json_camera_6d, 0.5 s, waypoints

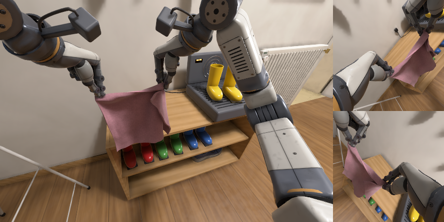R -8 -86 389, -10 73 68, -64 -57 52, 1, tips 18 34 126, 28 50 126, 6 50 126, -10 43 56, -22 42 51. L -180 -50 342, 0 71 71, -5 71 -71, 0, tips 14 -44 124, 23 -46 124, 6 -50 126, -10 -43 56, -22 -42 51. Head -19 36. Camera 431, 0 -81 -59
{"right": {"position": [-0.008, -0.086, 0.389], "rotation": [-0.761, 0.381, -0.525, -0.641, -0.567, 0.518], "gripper": 0.001, "thumb": [0.018, 0.034, 0.126], "index": [0.028, 0.050, 0.126], "middle": [0.006, 0.050, 0.126], "ring": [-0.010, 0.043, 0.056], "little": [-0.022, 0.042, 0.051]}, "left": {"position": [-0.180, -0.050, 0.342], "rotation": [0.999, 0.040, -0.036, -0.054, 0.705, -0.707], "gripper": 0.000, "thumb": [0.014, -0.044, 0.124], "index": [0.023, -0.046, 0.124], "middle": [0.006, -0.050, 0.126], "ring": [-0.010, -0.043, 0.056], "little": [-0.022, -0.042, 0.051]}, "head": [-0.327, 0.627]}

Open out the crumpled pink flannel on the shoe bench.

{"right": {"position": [-0.008, -0.087, 0.389], "rotation": [-0.761, 0.381, -0.525, -0.641, -0.567, 0.517], "gripper": 0.000, "thumb": [0.020, 0.070, 0.109], "index": [0.019, 0.034, 0.119], "middle": [0.004, 0.034, 0.116], "ring": [-0.010, 0.043, 0.056], "little": [-0.021, 0.042, 0.051]}, "left": {"position": [-0.180, -0.050, 0.342], "rotation": [0.999, 0.040, -0.037, -0.054, 0.705, -0.707], "gripper": 0.000, "thumb": [0.019, -0.075, 0.108], "index": [0.018, -0.032, 0.118], "middle": [0.004, -0.033, 0.116], "ring": [-0.010, -0.042, 0.056], "little": [-0.021, -0.041, 0.051]}, "head": [-0.327, 0.627]}
